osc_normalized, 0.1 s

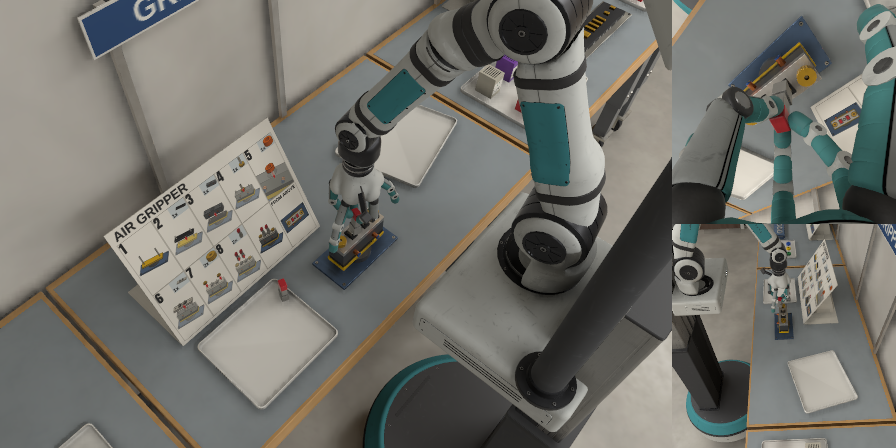R 421 59 184, 0 1 -100, 100 -7 0, 13, tips 0 -14 145, 90 -29 144, 7 9 144, -12 14 147, -89 -29 145. Base. Camera -55 656 1217, 38 -44 -81, -74 -67 1

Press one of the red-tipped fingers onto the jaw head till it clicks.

[0.021, -0.073, -0.013, -0.002, 0.002, 0.027, 1.00, 0.000, 0.000, 0.000, 0.000, 0.000, 0.000, 0.000, 0.000, 0.000, 0.000, 0.000, 0.000, 0.000, 0.000, 0.000, 0.000, 0.000, 0.000]
